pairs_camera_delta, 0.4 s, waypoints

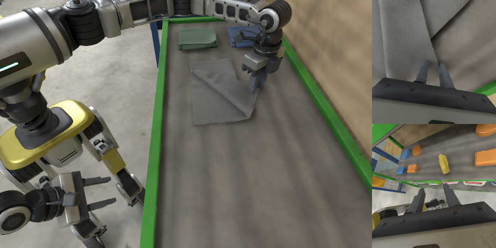R -207 176 570, 60 6 80, 36 87 -33, 46. L 217 -115 666, 4 66 75, 81 -46 35, 26. Camera 1449, -4 -66 -75

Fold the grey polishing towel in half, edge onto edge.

R: position x=+0 y=+0 z=+0 rotation rx=+0.1 ry=+0.3 rz=+0.3 | L: position x=+0 y=+0 z=+0 rotation rx=+0.1 ry=+0.1 rz=+0.1 grip=-8
